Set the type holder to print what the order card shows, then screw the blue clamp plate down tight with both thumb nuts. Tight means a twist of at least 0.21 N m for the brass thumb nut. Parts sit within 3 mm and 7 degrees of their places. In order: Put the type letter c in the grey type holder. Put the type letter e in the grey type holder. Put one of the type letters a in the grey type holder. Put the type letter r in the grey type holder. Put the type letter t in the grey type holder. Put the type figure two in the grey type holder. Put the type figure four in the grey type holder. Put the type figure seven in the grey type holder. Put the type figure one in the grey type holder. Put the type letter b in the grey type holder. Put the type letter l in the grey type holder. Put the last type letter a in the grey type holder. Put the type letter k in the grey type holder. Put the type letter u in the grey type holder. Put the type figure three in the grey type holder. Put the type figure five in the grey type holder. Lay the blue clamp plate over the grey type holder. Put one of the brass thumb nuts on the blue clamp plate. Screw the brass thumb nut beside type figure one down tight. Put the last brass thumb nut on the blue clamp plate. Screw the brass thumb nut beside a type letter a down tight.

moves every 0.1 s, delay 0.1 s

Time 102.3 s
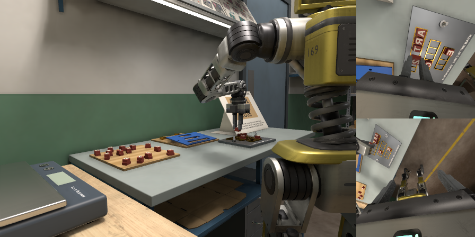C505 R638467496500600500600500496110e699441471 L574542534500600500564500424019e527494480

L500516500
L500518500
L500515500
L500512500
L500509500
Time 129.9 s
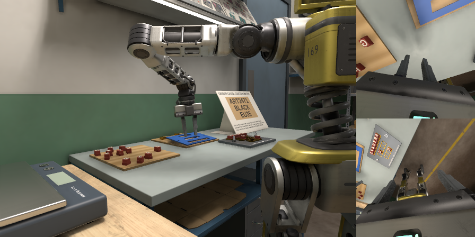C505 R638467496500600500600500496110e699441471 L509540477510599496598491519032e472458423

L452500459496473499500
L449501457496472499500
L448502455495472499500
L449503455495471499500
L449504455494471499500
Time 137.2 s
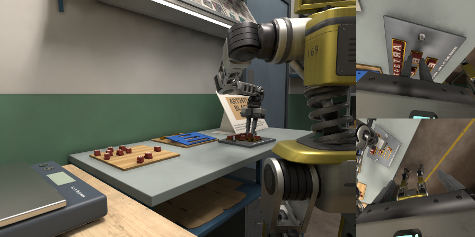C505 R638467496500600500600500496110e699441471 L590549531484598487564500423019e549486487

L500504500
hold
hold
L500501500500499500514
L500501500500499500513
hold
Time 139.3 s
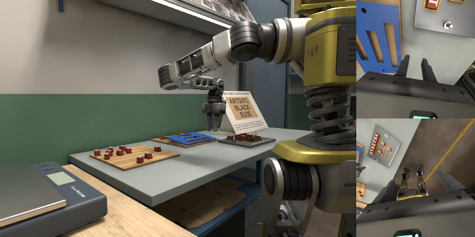C505 R638467496500600500600500496110e699441471 L534540507490599492558499418032e491481462

L439500473501503498500
L439500473501503498500
L440500473501503498500
L440501473501502498500
L439502473501502498500
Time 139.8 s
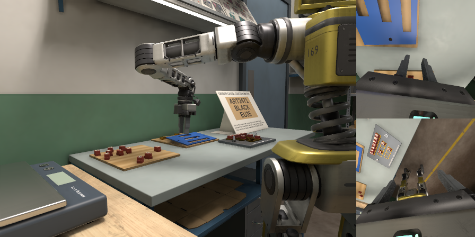C505 R638467496500600500600500496110e699441471 L501540492494600495553499415032e475469434

L439503473501503498500
L439504473501503498500
L439504473501503498500
L441505473502503498500
L444506474502503499500
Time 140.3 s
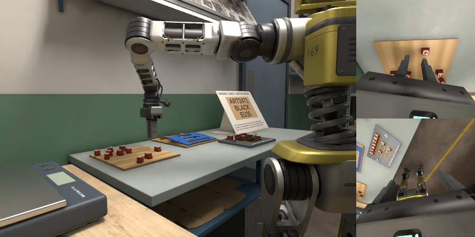C505 R638467496500600500600500496110e699441471 L467542478498600498548499412032e472456415

L453506479501502499500
L467506486
L482504492500501500500
L493502497
hold
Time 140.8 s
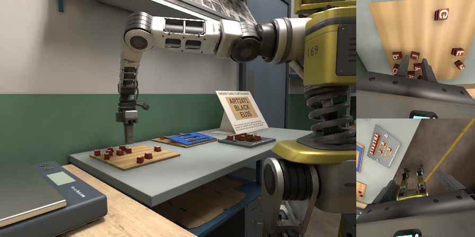C505 R638467496500600500600500496110e699441471 L448545469500600500546500411032e472454412

hold
L501508501
L500515501501500500500
L500517500
L499513500
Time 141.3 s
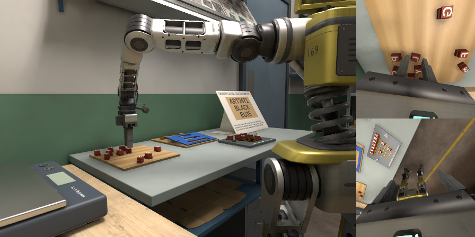C505 R638467496500600500600500496110e699441471 L448549470500600500546500411032e472455414

L500508500
L500503501500500500478
L500500500
hold
hold
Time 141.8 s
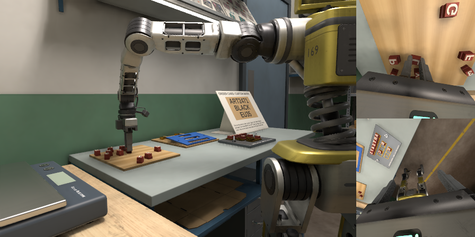C505 R638467496500600500600500496110e699441471 L448552470500600500546500411019e472457415

L500498500
L500489500
L502479501
L510478504
L521482509500499500500e500499493
L537487516500498500500
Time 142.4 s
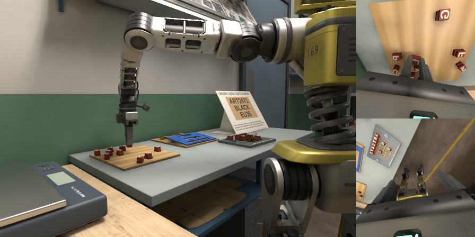C505 R638467496500600500600500496110e699441471 L450545470500600500546500411019e472454412

L550490522500498500500
L557494524499498500500
L559497526500497499500
L560498526500497499500
L560499526500497500500
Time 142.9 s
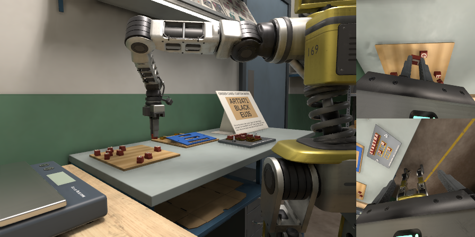C505 R638467496500600500600500496110e699441471 L476540482500600500550500413019e472457415

L559499526500497500500
L559499526500497499500
L559499525500497499500
L560500525500497500500
L560500526500497500500
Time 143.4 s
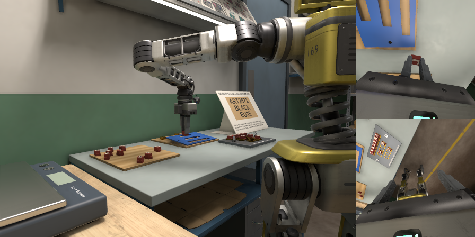C505 R638467496500600500600500496110e699441471 L509540495500600500554500416019e475469434

L560500526501497500500
L559501526501497500500e529519547
L559501525
L559501525500498500500
L559501525500497500500
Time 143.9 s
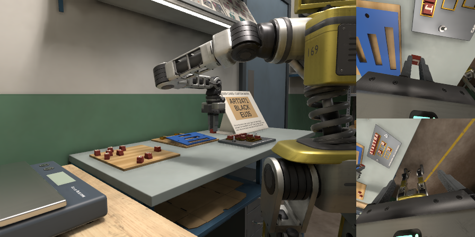C505 R638467496500600500600500496110e699441471 L542540509500600500558500419019e490482460

L559502526500497500500
L559502526501497499500
L557503524501497499500
L552503522501498500500
L539503516501499500500
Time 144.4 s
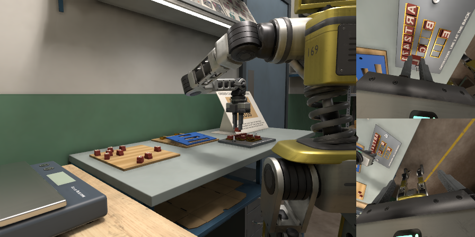C505 R638467496500600500600500496110e699441471 L574541522500600500563500422019e517487479

L524502511
L510502506
L503501502
hold
L500500499500499500500
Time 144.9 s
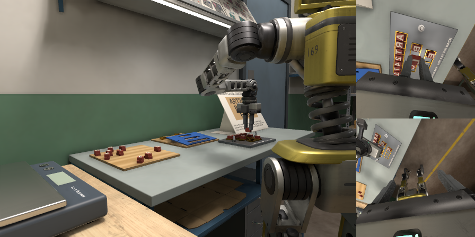C505 R638467496500600500600500496110e699441471 L587542528500600500564500423019e529487484

hold
L499500500
hold
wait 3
L500499501
hold
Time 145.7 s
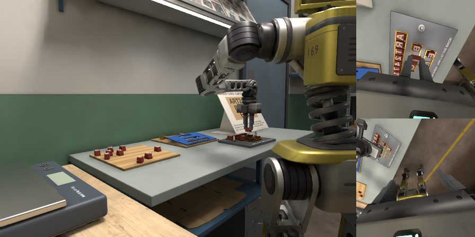C505 R638467496500600500600500496110e699441471 L586542527500600500565500424019e529487484

L500500500
hold
L499505500
L499512501
L500517501499501500500
L501517500
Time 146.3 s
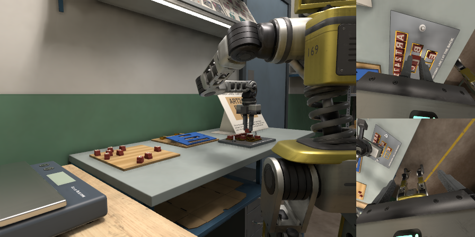C505 R638467496500600500600500496110e699441471 L586544528500600500565500424019e529488483

L500514500500500500500
L500510500
L500507500
hold
hold
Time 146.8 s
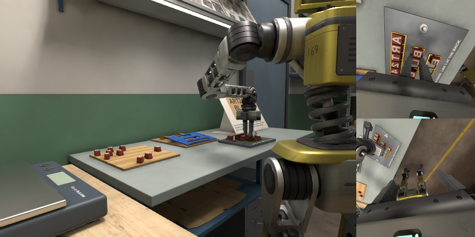C505 R638467496500600500600500496110e699441471 L586551528500600500564500423019e530491483

L500501500500500500515
L500501500500500500513
hold
hold
L500498500
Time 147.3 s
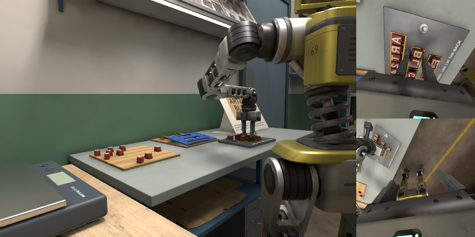C505 R638467496500600500600500496110e699441471 L586552528500600500564500423034e531491483

L500489500
L498480500500499500500
L490482496500494500500
L479489490500487500500
L462493483500478500500
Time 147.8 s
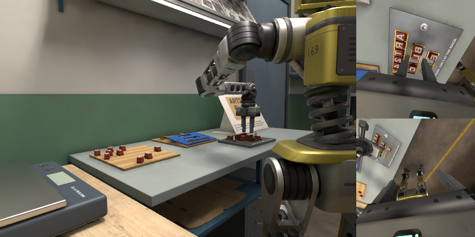C505 R638467496500600500600500496110e699441471 L584545527500600500567500426032e528489483

L448493478500470500500
L441494474499466500500
L440496472499465500500
L439497472500464500500
L439497473500464500500
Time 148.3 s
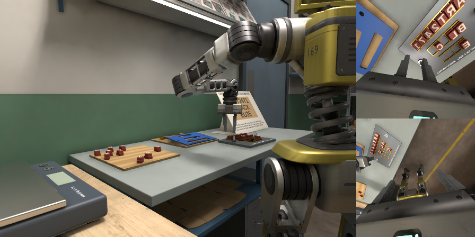C505 R638467496500600500600500496110e699441471 L557542515500600500596500472032e502488469

L439498473499464500500
L439498473499465500500
L439499473499465500500
L439499472499464500500
L439499472500464500500
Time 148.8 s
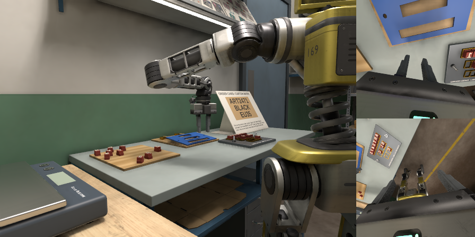C505 R638467496500600500600500496110e699441471 L523541501500600500592500538032e480479444

L439500473500465500500
L439500473500465500500
L439501473499465501500
L439502473499465501500
L439502473500465500500
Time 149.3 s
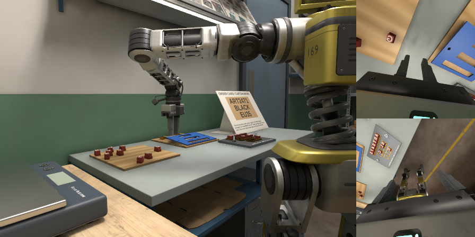C505 R638467496500600500600500496110e699441471 L490540486500600500548500588032e472460421

L439502473500465500500e502482480
L439503473500465500500
L440504473500465500500
L440504473499465501500
L442505474500466501500
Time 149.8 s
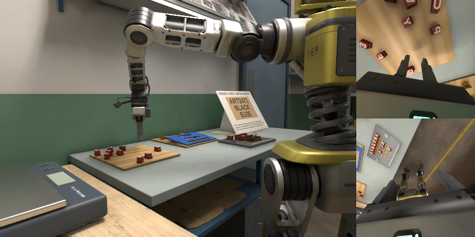C505 R638467496500600500600500496110e699441471 L456542472501600500482500598032e473450412

L447506476500469501500
L460506482500477501500
L475505489500486500500
L488503495500493500500
hold
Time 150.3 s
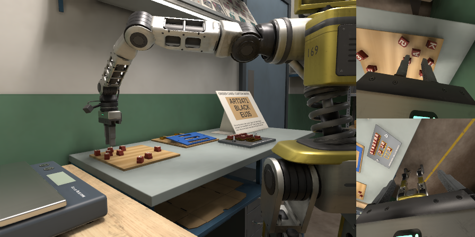C505 R638467496500600500600500496110e699441471 L432545461500600500437500578032e472453414

hold
L501500500
L501501500
L502508499
L502514499499499500500
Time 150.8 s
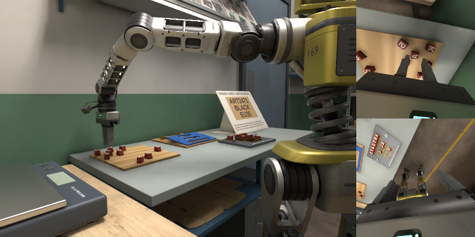C505 R638467496500600500600500496110e699441471 L431545460500600500436500576032e472454414

L501516499
L500514499
L500508500
L500502500500500501478
hold
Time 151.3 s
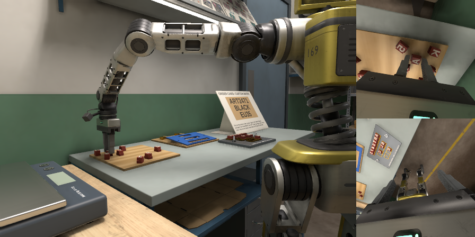C505 R638467496500600500600500496110e699441471 L431552460500600499435501576032e472457417

hold
hold
L500498500
L500489500
L501479501500501500500
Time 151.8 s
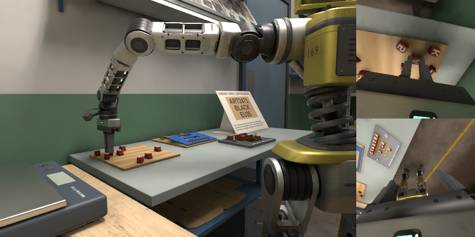C505 R638467496500600500600500496110e699441471 L432551460499600499435500576019e472456416

L510478505500506499500
L521483509500513499500
L537487516500522500500e502490488
L550490522500530500500
L557494525500534499500
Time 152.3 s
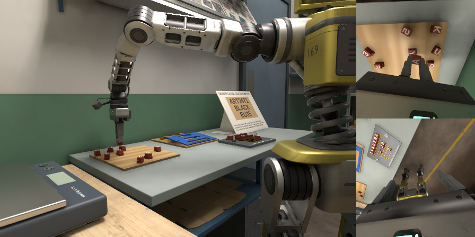C505 R638467496500600500600500496110e699441471 L444542465499600500456500590019e473450411

L559497526500535499500
L559499526500535499500
L559499525500535499500
L559499526500536499500
L560499526500536500500
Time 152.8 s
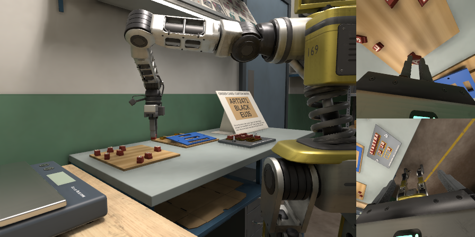C505 R638467496500600500600500496110e699441471 L476540479500600500522500598019e473452414

L559500526500535500500
L559500526500535499500
L559500526500535499500
L559500526500535500500
L559501526500536500500
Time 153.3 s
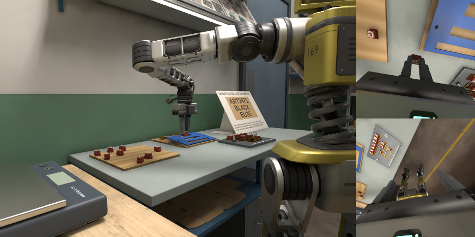C505 R638467496500600500600500496110e699441471 L509540493500600499579501562019e474468429

L559501526500536499500e522531546
L559501526500535499500e527524548
L559501526501535500500
L559502526501535500500
L559502525500535500500
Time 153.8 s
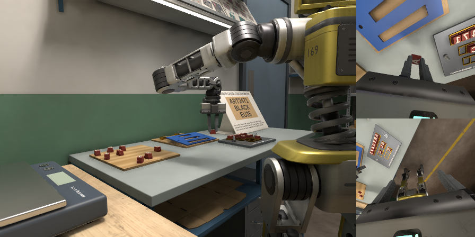C505 R638467496500600500600500496110e699441471 L541541507500600500600500498019e487485455

L559502525500535500500
L559502526501535499500
L557502525501534499500
L552503522500531500500
L539503517500524500500
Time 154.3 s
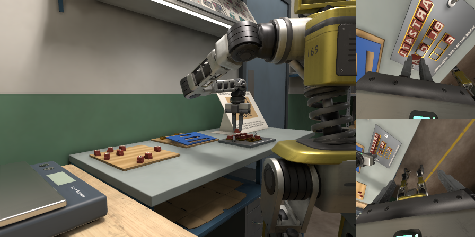C505 R638467496500600500600500496110e699441471 L573542520499600499578500437019e513490476

L524503511501515499500
L510502505501507499500
L503501501
hold
hold
L499508501
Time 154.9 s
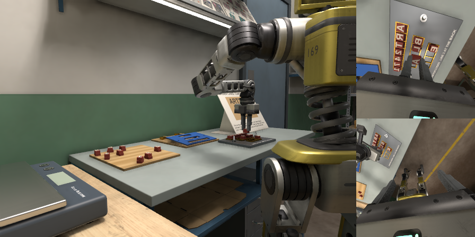C505 R638467496500600500600500496110e699441471 L583543524500600500564500423019e524489482

L498515501
L498516501
L499514501
L500511500
L500508499
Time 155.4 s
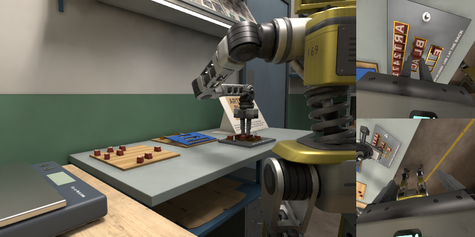C505 R638467496500600500600500496110e699441471 L582549525500600500564500423019e525491481

L500506500
hold
hold
hold
L500501500500499500514
L500501500500499500513
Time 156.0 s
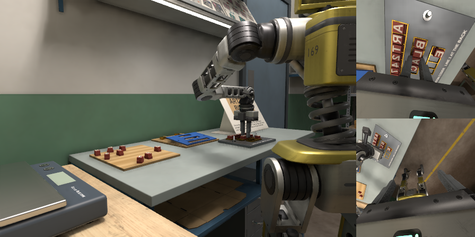C505 R638467496500600500600500496110e699441471 L582551524500600500564500423019e525492481

L500501500500500500500
hold
L500494500
L500484500
L495481498500497500500
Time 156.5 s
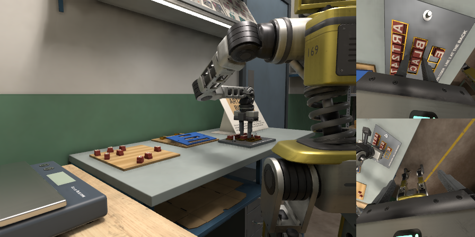C505 R638467496500600500600500496110e699441471 L582551524500600500565500424032e525492481

L486486495500492500500
L472491490500485500500
L456494483499477500500
L446494478500471500500
L442495477500469500500
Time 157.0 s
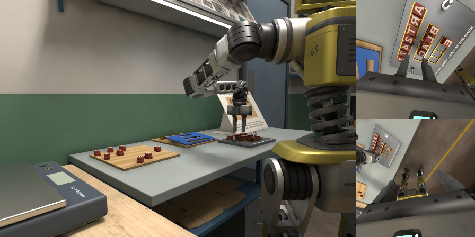C505 R638467496500600500600500496110e699441471 L570543520500600500580500440032e513490476

L441496477499469500500
L441497477499468500500
L442497477500468500500
L442498477500468500500
L441498476499469500500
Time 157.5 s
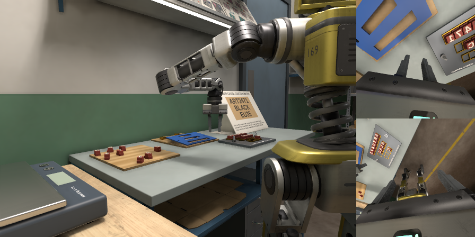C505 R638467496500600500600500496110e699441471 L538541508500600500600500496032e488485455

L441499476499469500500
L441499477500468500500
L442499477500468501500
L442500477500469501500
L441500477500469500500
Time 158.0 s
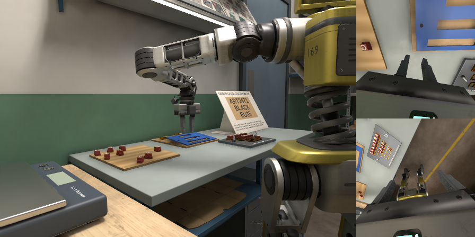C505 R638467496500600500600500496110e699441471 L505540495500600500584500554032e474470432

L441500477499469500500
L441501477499469500500
L441502477500469500500
L441502477500468501500
L441502477500468501500
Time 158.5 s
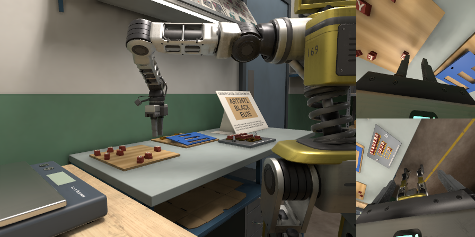C505 R638467496500600500600500496110e699441471 L473541483501600500539500592032e472455418

L441503477500469500500
L441503476500469500500
L442504476500469501500
L444505477500470501500
L446506479499471501500
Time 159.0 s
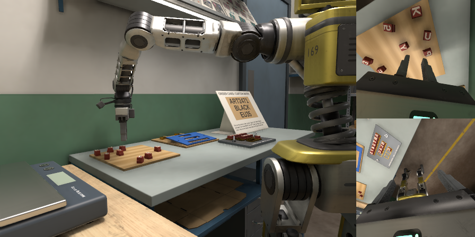C505 R638467496500600500600500496110e699441471 L440542470500600500480500598032e472453416

L455505482499476501500
L469505487500483501500
L482504493500490501500
hold
hold
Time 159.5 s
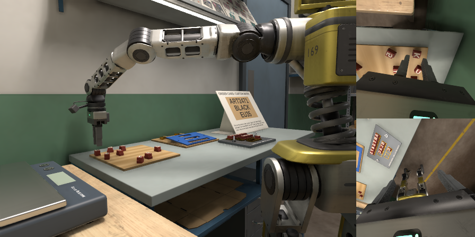C505 R638467496500600500600500496110e699441471 L420545462500600500444500583032e472462422

L500500500
hold
L500504500
L499512501
L499516502
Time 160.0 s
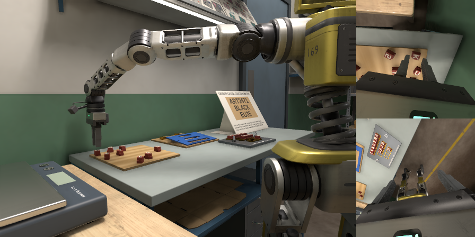C505 R638467496500600500600500496110e699441471 L419546462500600500443500582032e472463422

L500515501
L500511500
hold
L500501500501500499478
hold
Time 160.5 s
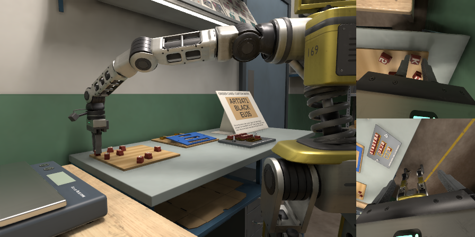C505 R638467496500600500600500496110e699441471 L419552463500600500444500583032e473467425

L500500500500500500500
hold
L500494500
L500483500
L505477502500503500500
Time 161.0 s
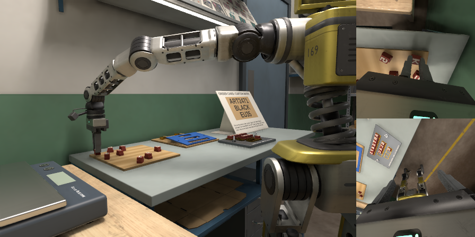C505 R638467496500600500600500496110e699441471 L419550462500600500444500583019e473467424

L515480506500509500500
L530485511500517500500
L546489516500525499500e501477481
L556492520500531499500e501485483
L560495522500534499500e501490490
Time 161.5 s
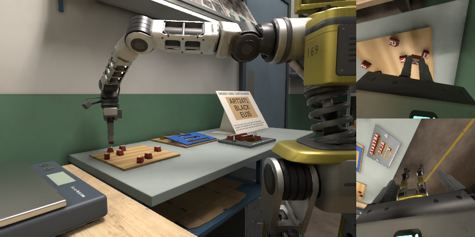C505 R638467496500600500600500496110e699441471 L435541468500600500471500596019e472455417

L561498522500535499500
L562499522500534499500
L562498523500534500500
L561499523500534500500
L561500522500534499500
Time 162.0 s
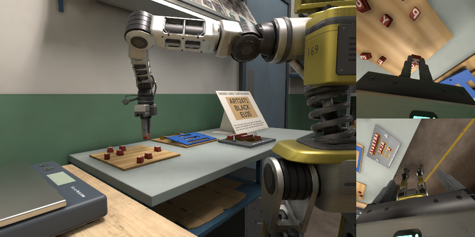C505 R638467496500600500600500496110e699441471 L468540480499600500536500593019e473453415

L561500522500534499500
L561499523500535499500
L561499523500534500500
L560500522500534500500
L560501522500534499500
